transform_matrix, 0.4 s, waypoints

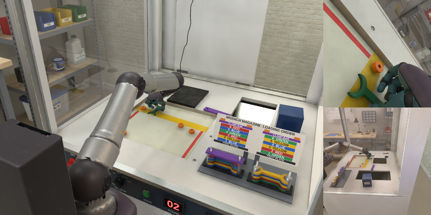R 757 174 -13, 26 3 -97, 1 100 3, 11, tips 17 28 107, 17 66 108, 6 43 74, -10 40 66, -21 40 59. Base. Camera -337 -417 693, 78 40 -49, 46 -89 1
matrix: -0.966 0.011 0.260 0.757 0.020 0.999 0.031 0.174 -0.259 0.035 -0.965 -0.013; gripper: 0.011; thumb: 0.017 0.028 0.107; index: 0.017 0.066 0.108; middle: 0.006 0.043 0.074; ring: -0.010 0.040 0.066; little: -0.021 0.040 0.059
base: 0.000 0.000 0.000

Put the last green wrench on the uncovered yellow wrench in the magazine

matrix: -0.966 0.011 0.260 0.757 0.020 0.999 0.031 0.175 -0.260 0.035 -0.965 -0.025; gripper: 0.012; index: 0.017 0.065 0.108; middle: 0.006 0.044 0.074
